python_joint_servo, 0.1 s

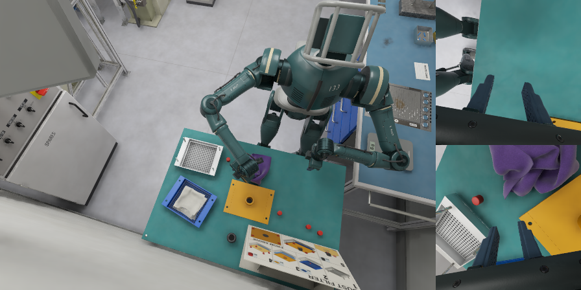R joints 92 38 -108 91 -91 91 -97, 464 -244 106, -15 -26 -95, 48 82 -30, 30. L joints 62 33 -76 124 69 -102 -4, 330 90 107, 0 1 -100, 100 0 0, 44. Torso joints 430. Base. Camera 817 -179 1251, -37 -16 -91, -28 96 -5
right.servo_j([1.611, 0.668, -1.883, 1.594, -1.583, 1.589, -1.687])
right.gripper.move(0.030)
left.servo_j([1.080, 0.578, -1.318, 2.169, 1.212, -1.776, -0.068])
left.gripper.move(0.044)
torso.move(0.430)
base.move(0.000, 0.000, 0.000)

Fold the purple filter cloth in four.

right.servo_j([1.613, 0.561, -1.918, 1.760, -1.658, 1.625, -1.724])
